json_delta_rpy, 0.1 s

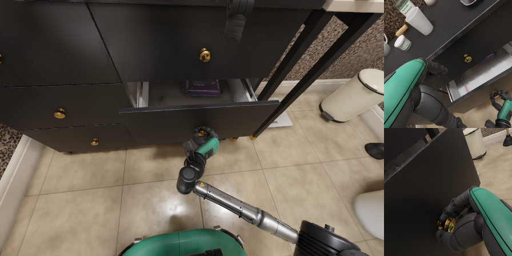R 565 -119 481, 89 10 -45, 11 -99 0, 19, tips 16 24 124, 22 54 124, 4 63 125, -12 55 122, -28 57 109. L 493 -70 906, 0 0 -100, -100 0 0, 96, tips 15 12 123, 21 -106 124, 4 -106 125, -13 -107 122, -28 -104 102. Base. Head -8 30. Camera 300 -12 973, 49 -12 -86, -12 -99 7

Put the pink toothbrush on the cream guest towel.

{"right": {"position": {"x": -11.0, "y": 0.1, "z": -0.1}, "rotation": {"roll": -0.1, "pitch": 0.4, "yaw": 0.4}, "grip": 0.04}}
